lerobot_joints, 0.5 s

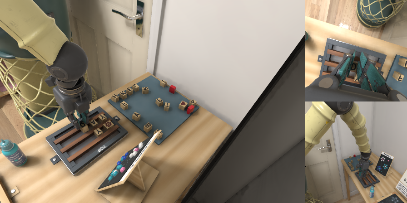R joints 141 17 15 116 -34 -41 37, 629 -200 60, -14 1 -99, 10 100 0, 17. Torso joints 555. Camera 1003 -379 536, -37 60 -71, 79 61 10
{"j1.pos": 140.8, "j2.pos": 17.1, "j3.pos": 14.9, "j4.pos": 116.2, "j5.pos": -33.8, "j6.pos": -40.9, "j7.pos": 37.0, "grip.pos": 15, "t1.pos": 555.3}

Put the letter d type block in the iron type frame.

{"j1.pos": 136.2, "j2.pos": 19.2, "j3.pos": 17.7, "j4.pos": 110.3, "j5.pos": -29.4, "j6.pos": -51.8, "j7.pos": 32.8, "grip.pos": 8, "t1.pos": 555.2}
